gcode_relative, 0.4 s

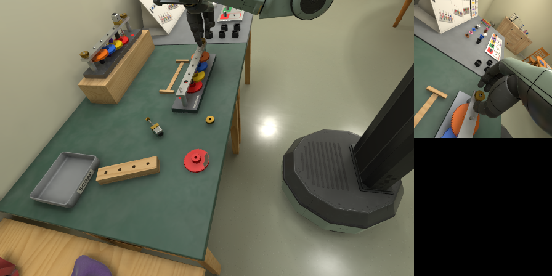R 686 -108 921, 0 -1 -100, -9 -100 1, 37, tips 19 27 149, 31 83 150, 8 83 150, -13 48 76. Base. Camera 448 664 1310, 24 -58 -78, -97 -20 -15

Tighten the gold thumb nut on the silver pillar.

G91 G1 X0.2 Y-0.3 Z-1.2 A0.6 B-0.1 C16.3 S34.9
M100 (ring) 0.0 -0.2 2.0
